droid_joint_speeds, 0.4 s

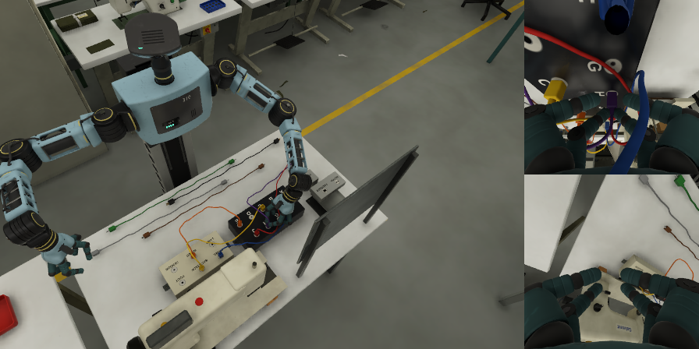R joints 94 101 -82 99 100 -89 -127, 390 -522 297, 21 15 -97, -57 82 0, 20, tips 19 -19 109, 19 18 108, -19 21 131, -19 -21 131. L joints 64 33 -77 64 -80 65 22, 567 114 99, 1 -52 -85, 100 0 0, 24, tips 19 20 109, 19 -20 109, -19 -9 132, -19 10 132. Torso joints 760. Base. Camera 959 -329 1306, -41 38 -83, 61 79 6

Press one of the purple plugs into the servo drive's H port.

[0.00, 0.01, 0.00, 0.00, 0.00, 0.00, -0.01, 0.81, 0.000, 0.000, 0.000, 0.000, 0.000, 0.000, 0.000, 0.000, 0.000, 0.000, 0.000, 0.000, 0.00, 0.00, 0.00, 0.01, 0.00, 0.00, 0.01, 0.79, 0.000, 0.000, 0.000, 0.000, 0.000, 0.000, 0.000, -0.053, 0.006, 0.000, 0.049, 0.003, 0.000, 0.000, 0.000, 0.000]
